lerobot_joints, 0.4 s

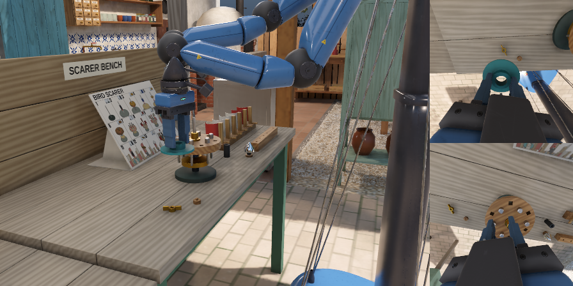R joints -32 53 31 0 -83 20, 609 111 214, 0 0 -100, 21 -98 0, 32. L joints 19 20 86 0 -106 -44, 529 370 205, 0 0 -100, -42 -91 0, 40. Torso joints 839. Base. Camera 241 1270 464, 20 -94 -27, -98 -20 -2
{"right_j1.pos": -31.7, "right_j2.pos": 52.6, "right_j3.pos": 30.6, "right_j4.pos": 0.0, "right_j5.pos": -83.3, "right_j6.pos": 19.6, "right_grip.pos": 34, "left_j1.pos": 18.9, "left_j2.pos": 20.2, "left_j3.pos": 86.0, "left_j4.pos": 0.1, "left_j5.pos": -106.3, "left_j6.pos": -44.1, "left_grip.pos": 42, "t1.pos": 838.5, "forward.pos": 0.0, "left.pos": 0.0, "turn_left.pos": 0.0}

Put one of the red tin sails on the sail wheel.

{"right_j1.pos": -30.3, "right_j2.pos": 50.1, "right_j3.pos": 35.9, "right_j4.pos": 0.0, "right_j5.pos": -86.0, "right_j6.pos": 19.7, "right_grip.pos": 40, "left_j1.pos": 18.9, "left_j2.pos": 20.2, "left_j3.pos": 86.3, "left_j4.pos": 0.1, "left_j5.pos": -106.4, "left_j6.pos": -44.0, "left_grip.pos": 31, "t1.pos": 838.3, "forward.pos": -0.1, "left.pos": -0.1, "turn_left.pos": 0.0}
